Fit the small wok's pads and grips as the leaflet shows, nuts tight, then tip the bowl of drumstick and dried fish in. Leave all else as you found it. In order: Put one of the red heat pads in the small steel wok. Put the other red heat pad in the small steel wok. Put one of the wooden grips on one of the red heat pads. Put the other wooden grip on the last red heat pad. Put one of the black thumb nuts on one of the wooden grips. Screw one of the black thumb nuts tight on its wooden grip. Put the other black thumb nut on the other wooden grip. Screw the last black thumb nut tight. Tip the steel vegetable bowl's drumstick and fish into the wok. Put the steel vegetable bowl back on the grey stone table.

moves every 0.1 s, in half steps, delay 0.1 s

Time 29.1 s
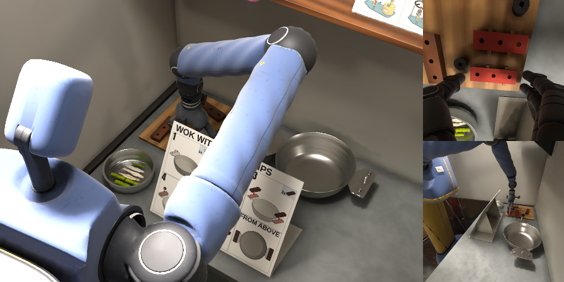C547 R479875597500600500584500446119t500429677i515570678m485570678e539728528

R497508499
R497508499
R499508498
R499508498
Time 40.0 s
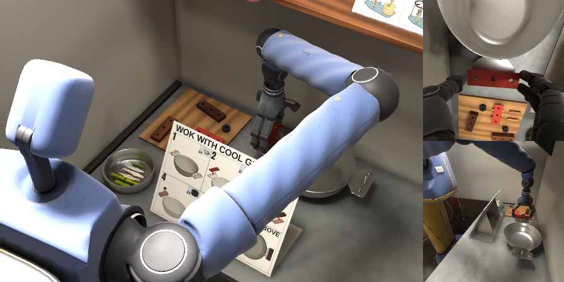C547 R540858592499600501450501413106t500435677i515563678m485563678e579732497

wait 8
R496498500
hold
R497500499
hold
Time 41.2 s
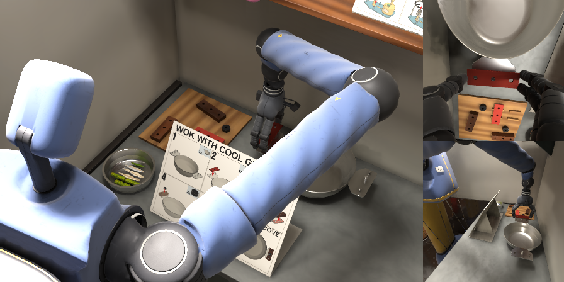C547 R540858592499600501450501413106t500435677i515563678m485563678e579732497

R497500499
R497500499
R496500497
R497500499
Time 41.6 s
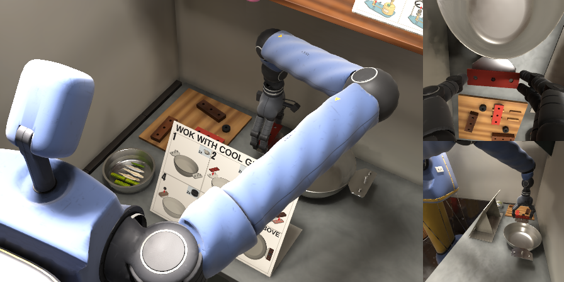C547 R540859592499600501450501413106t500435677i515563678m485563678e579732497

R497502499
R497504499
R497504499
R497502499
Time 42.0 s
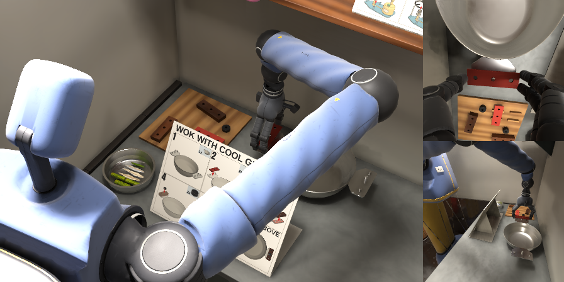C547 R540860592499600501450500413106t500435677i515563678m485563678e579733497

R499500498
hold
hold
hold
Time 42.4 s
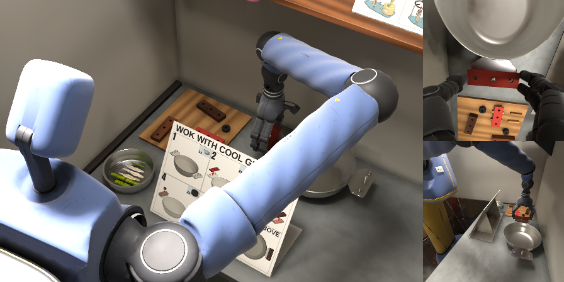C547 R540860592499600501450501413106t500435677i515563678m485563678e579733497

hold
R497498499
R497500499
R497502499
R497502499
R497502499
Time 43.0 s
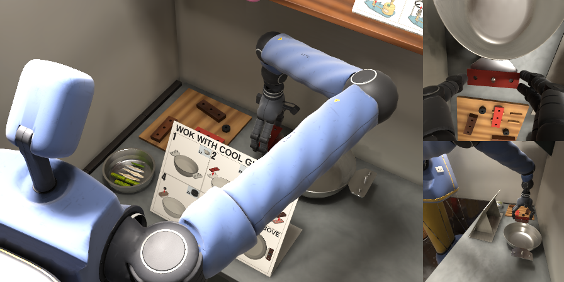C547 R540861592499600501450500413106t500435677i515563678m485563678e579734498

hold
R497500499
R497502499
R497502499
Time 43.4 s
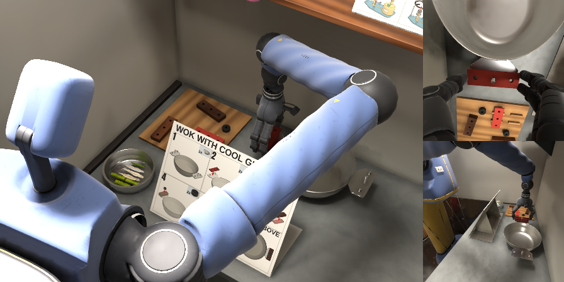C547 R540862592499600501450500413106t500435677i515563678m485563678e579734498

R497500499
R496500497
R496502497
R497504499
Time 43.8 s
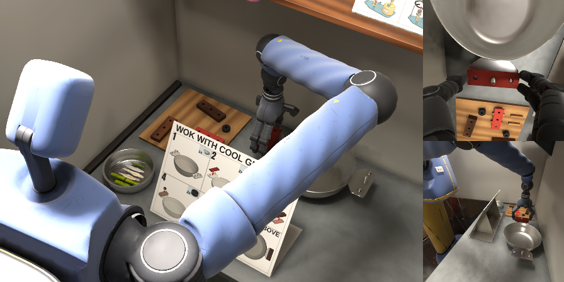C547 R539863592499600501450501413106t500435677i515563678m485563678e579735498

R497504499
R497504499
R497504499
R497504499
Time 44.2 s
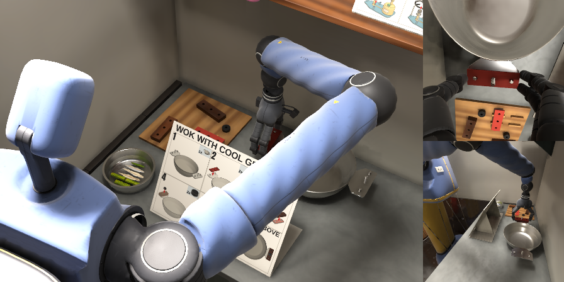C547 R540865592499600501450501413106t500435677i515563678m485563678e579736498

hold
R499500498
R499500498
R497500499
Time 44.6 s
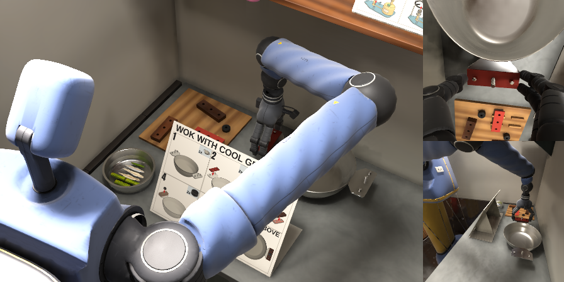C547 R540865592499600501450500413106t500435677i515563678m485563678e579737498

R497496499
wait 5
Rt500504500i500496500m500497500
Rt500501500i500499500m500499500
Rt500499500i500501500m500501500
Rt500498500i500503500m500503500
Rt500496500i500504500m500504500
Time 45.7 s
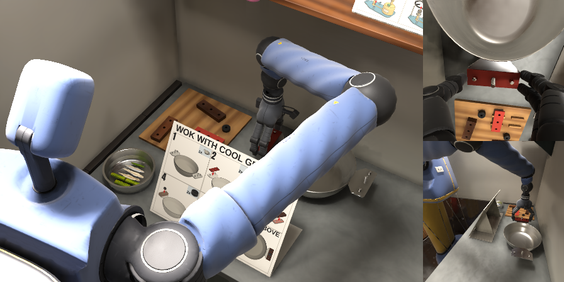C547 R540865592499600501450500413108t500433677i515565678m485564678e579737498

Rt500494500i500506500m500506500
Rm500505500
hold
hold
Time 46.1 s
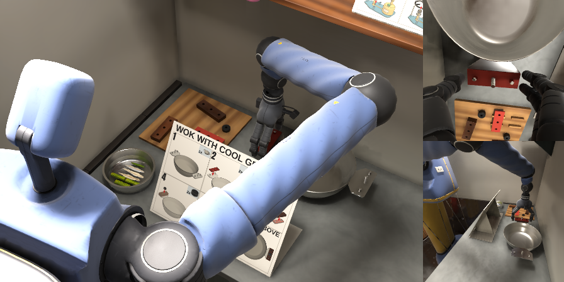C547 R540865592499600501450501413120t500428677i515570678m485570678e579737498

Rm500501500
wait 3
R496490500499502498500
R490482503
R482480508
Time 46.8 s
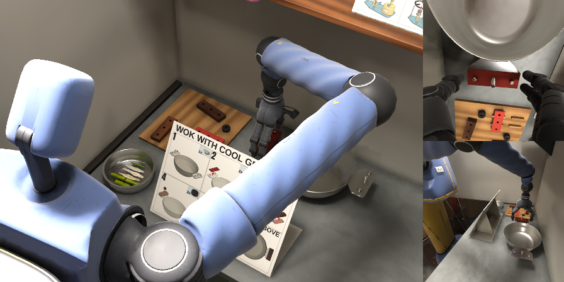C547 R539865592500600501450500414121t500427677i515571678m485571678e578736498

R475484512497500499500
R470486516497498499500
R468488517500496500500
R468494516502496499500
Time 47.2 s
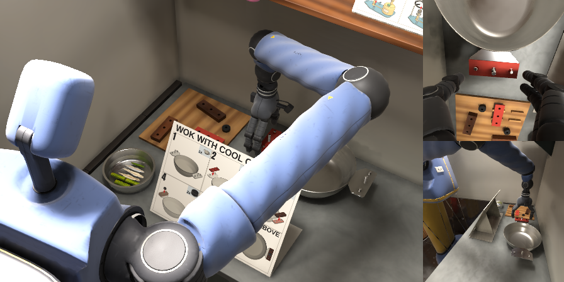C547 R535862595500600499450500413121t500427677i515571678m485571678e575735502

R468498516500494500500
R468500516500484500500
R467502514500476500500
R465504510500470500500
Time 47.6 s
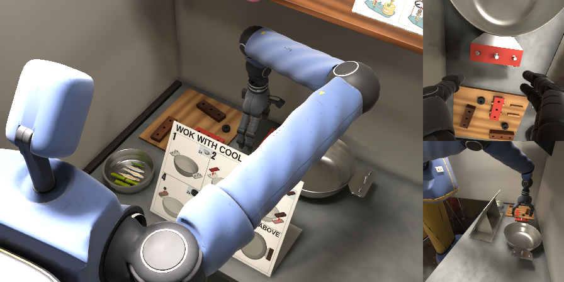C547 R527862599500600500458500409121t500427677i515571678m485571678e569735508

R466502509500468500500
R466502509502468499500e475492521
R468502508502466499500
R468502508500466500500
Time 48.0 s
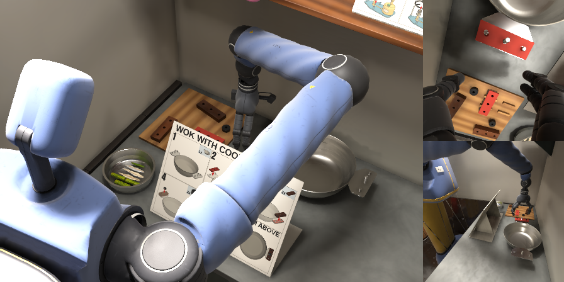C547 R521863601500600500479500402121t500427677i515571678m485571678e565733511

R468504508500468500500
R469504510500468500500
R469504510500468500500
R468504508500468500500
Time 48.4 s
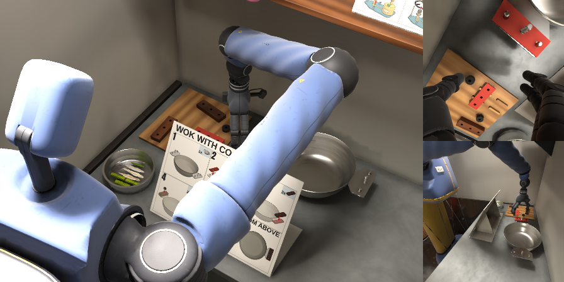C547 R515864603500600500504500400121t500427677i515571678m485571678e560732515

R468504508500468500500
R468504508502468499500
R470506507502466499500
R468506508500466500500
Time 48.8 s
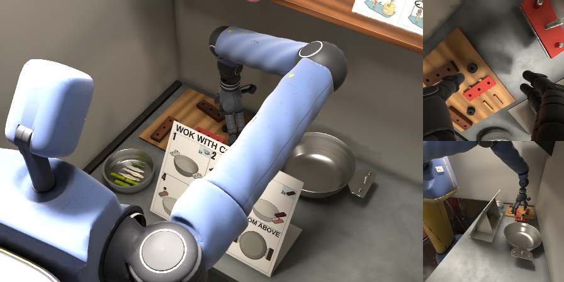C547 R508866606501600500529500404121t500427677i515571678m485571678e554731519

R468504508500468500500
R468504508500468500500
R468504508500468500500
R469504510500468500500e468494517
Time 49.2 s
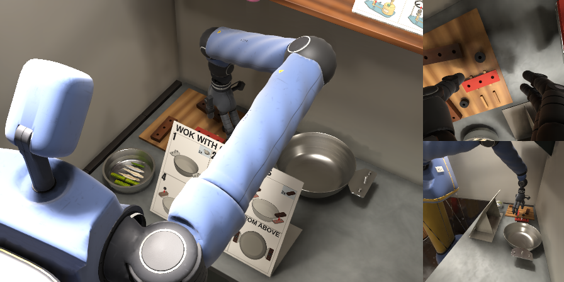C547 R501868608501600500555499417121t500427677i515571678m485571678e547730524

R469504510500468500500
R469504510500468500500
R472508507500468500500
R476512506502474499500
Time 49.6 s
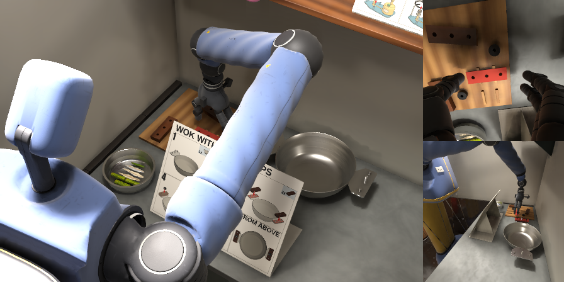C547 R495870611501600499574499433121t500427677i515571678m485571678e540728528

R478514505502482499500
R488516502500490500500
R496514500
R497508499
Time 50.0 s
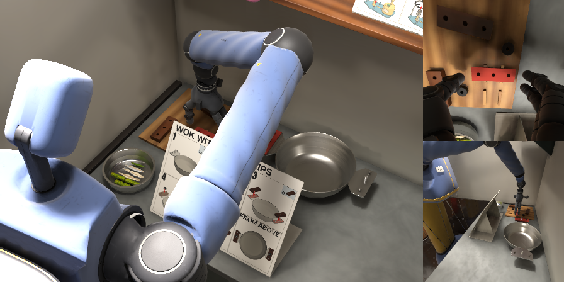C547 R492873612501600500582499443121t500427677i515571678m485571678e537730530

R497500499
hold
hold
hold
R499500498
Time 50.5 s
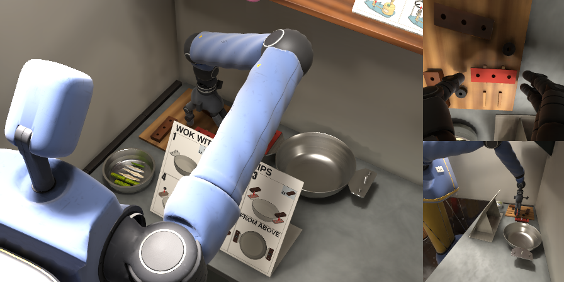C547 R491874612501600500582499442121t500427677i515571678m485571678e537731530

R499502498
R499504498
R497506499
R497508499
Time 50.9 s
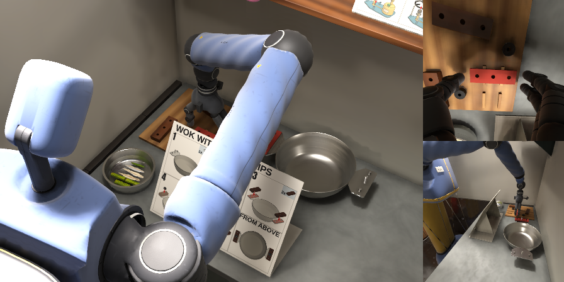C547 R492875612501600500582499442121t500427677i515571678m485571678e537731530

R497510499
R497510499501500502500
R497510499
R499508498
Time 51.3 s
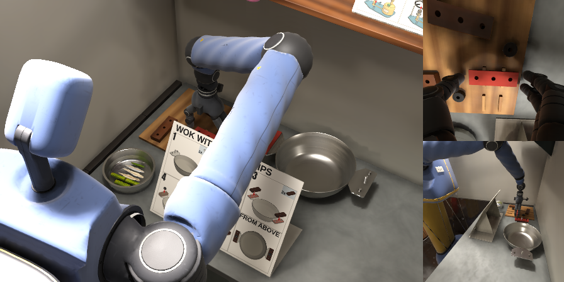C547 R492878612500600500582500442121t500427677i515571678m485571678e538733530

R498506496
R496504497
R497502499
R497500499500498500500
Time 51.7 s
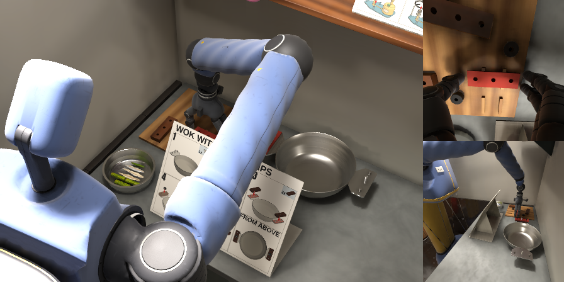C547 R492880612500600500582500442121t500427677i515571678m485571678e538735530

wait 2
Rt500501500i500499500
Rt500510500i500491500m500491500
Rt500512500i500488500m500489500
Rt500510500i500488500m500489500
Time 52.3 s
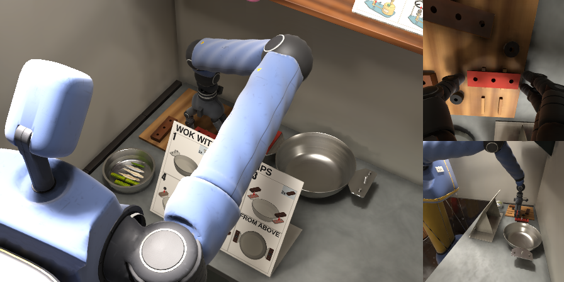C547 R491880612500600500582500443111t500433677i515566678m485566678e538735530

Rt500496500i500499500m500501500
R497496499t500499500i500498500m500499500
Rt500503501i500496501m500497501
hold
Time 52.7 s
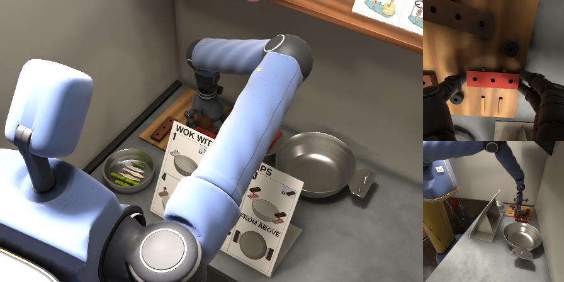C547 R492880612500600500582500443108t500433677i515564678m485564678e538735530

Rt500506500i500492500m500493500
hold
Rt500505500
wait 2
R497488499
R497478499
R500468500
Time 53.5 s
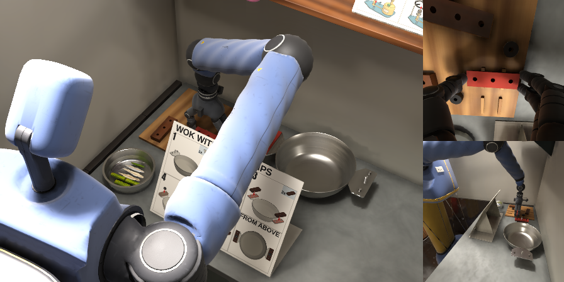C547 R492879611500600500582500443106t500434677i515562678m485562678e538734530

R504462498499502498500
R507464496499508498500
R509468495500512500500
R516472496500518500500
